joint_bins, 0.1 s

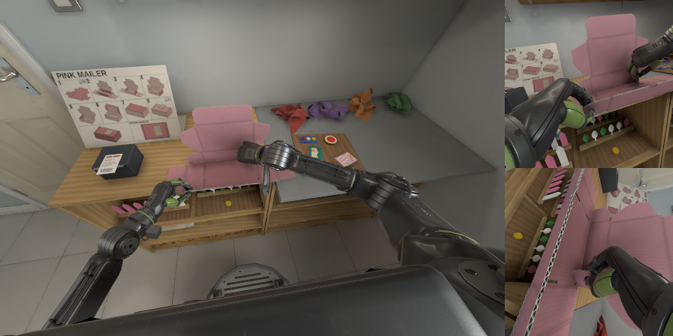R joints 49 34 -66 110 24 -59 -8, 528 -66 41, 58 -23 -78, 38 93 1, 0, tips 12 44 120, 20 57 124, 2 54 122, -10 43 56, -22 42 51. L joints -18 36 -7 125 41 -22 21, 416 168 35, 43 -57 -70, -85 0 -52, 0, tips 16 -42 121, 22 -56 123, 6 -56 123, -10 -40 63, -22 -39 57. Torso joints 360. Base. Head -8 52. Camera 93 -10 542, 61 -9 -79, -14 -99 0

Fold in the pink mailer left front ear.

128 128 128 128 128 128 128 0 128 128 128 128 128 128 128 128 128 128 128 128 128 128 128 130 131 127 127 129 128 127 0 129 123 123 127 131 127 128 131 125 128 128 126 128 128 128 128 128 128 128 128 128
